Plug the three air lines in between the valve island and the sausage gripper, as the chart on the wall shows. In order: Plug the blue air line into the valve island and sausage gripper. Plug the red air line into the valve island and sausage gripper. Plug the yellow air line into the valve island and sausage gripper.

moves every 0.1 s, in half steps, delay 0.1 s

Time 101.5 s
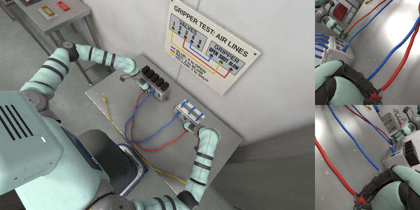C565 R554708305512599512430500571008t514528604i518549606m504548605e538674220 L491707367511599510427501568008t514474604i517453606m505454605e403637377

R500496500501496499500 L501496501500506500500
R501496501501496499500 L504496501500510500500
R503496503503494497500 L506496503500512500500t501466483
R503496503504494496500 L506494506500512500500
R503496503503494497500 L504494504500512500500
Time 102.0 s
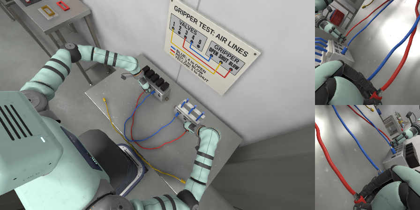C565 R554708306513598514427500568008t514528604i518549606m504548605e537673221 L493707368511599509433501574008t514474604i517453606m505454605e406638376

R500496503503494497500 L503496503501510499500
R499496501 L501498501503508500500
R499496499
hold
hold
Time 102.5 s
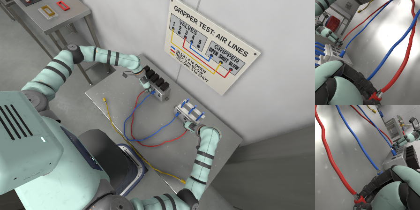C565 R555708307514598516425500566008t515528604i518549606m504548605e537673222 L494706369512599509438500578008t512474604i518454606m505453605e408640376

Rt503533482
R500496500
R503496503
R504496504
R503496503
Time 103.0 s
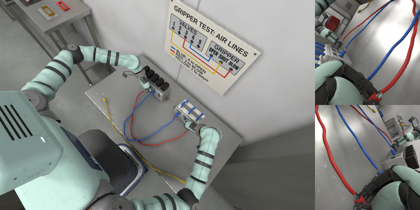C565 R556708307514598516425500566008t514528604i518549606m504548605e538673222 L494706369512599509438500578008t511474604i518454606m505452605e408640376

R503496503
R503496503 Lt506467483m499512494
R504498501
R504498501
R503496503 L500498500t507467483m502511494
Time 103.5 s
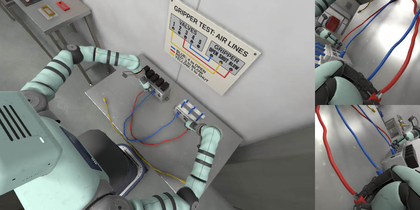C565 R556708308514598516425500566008t514528604i518549606m504548605e538673224 L494706369512599509438500578008t511474604i517454606m502452605e408640376

hold
R504498501
hold
R503498503
hold
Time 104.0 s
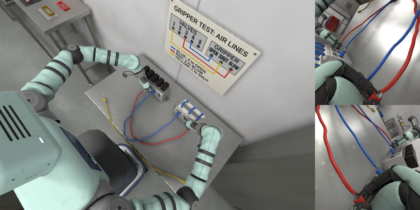C565 R557707308514598516425500566008t515528604i518549606m504548605e538672225 L494706369512599509438500578008t512474604i518454606m505453605e408640376

R504498501
R506498503t501533483
hold
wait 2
R506498503
hold
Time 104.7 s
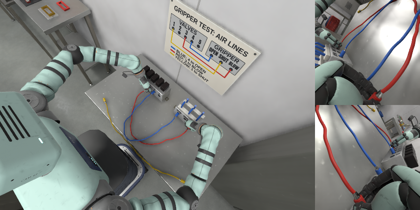C565 R557707309514598516425500566008t515528604i518549606m504548605e538672225 L494706369512599509438500578008t512474604i518454606m505453605e408640376

hold
hold
Lt507466483
hold
L499496499500496500500
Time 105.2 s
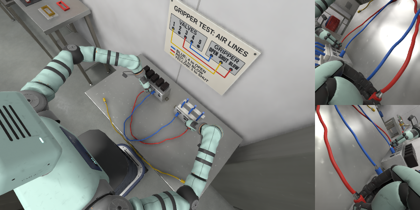C565 R557707309514598516425500566008t515528604i518549606m504548605e538672225 L494706369512599509438500578008t512474604i518454606m505453605e408640376

L499498499501492499500
Rt500532483 L500498497500486497500
L500498497501482496500
L500498497503482497500
L501498499503482497500
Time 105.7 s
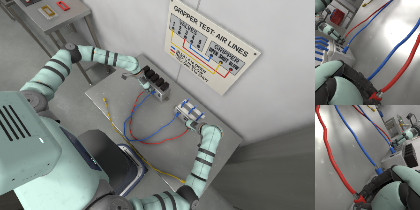C565 R557707309514598516425500566008t515528604i518549606m504548605e538672225 L494706369513598512429501570008t513474604i518454606m505453605e405638376

L501498499503486497500
L500498497501490499500
hold
hold
hold
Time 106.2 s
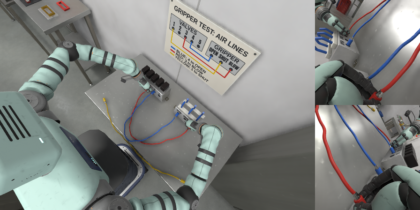C565 R557707309514598516425500566008t515528604i518549606m504548605e538672225 L494707369513598514422501563008t513474604i518454606m505453605e405636377

hold
L500498500
L501498501
hold
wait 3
R504496501 L503496503t507466482i498525486
